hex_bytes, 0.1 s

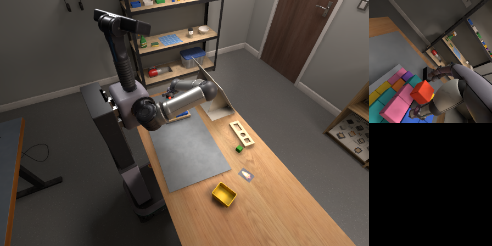R -101 862 961, -2 100 -1, -35 0 94, 69, tips 12 -2 105, 20 80 106, 6 80 105, -9 34 54. Base. Camera 1820, -1 76 65, 100 1 0

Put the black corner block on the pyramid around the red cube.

80280A7B980080080025880180D800800800800800800800800800800800800800
